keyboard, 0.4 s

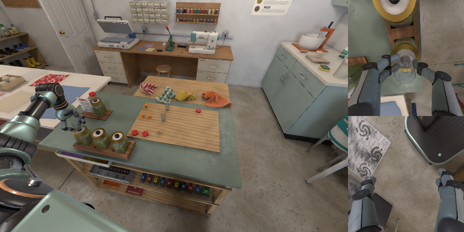R 280 949 -193, -2 98 -18, -50 14 85, 126, tips 0 -75 146, 12 74 147, -12 74 147. L -534 566 505, 1 100 0, -40 1 -92, 23, tips 0 20 144, 12 -20 146, -12 -20 146. Base. Camera 1588, 0 69 72, 100 0 0

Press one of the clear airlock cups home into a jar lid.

L> r3 x15
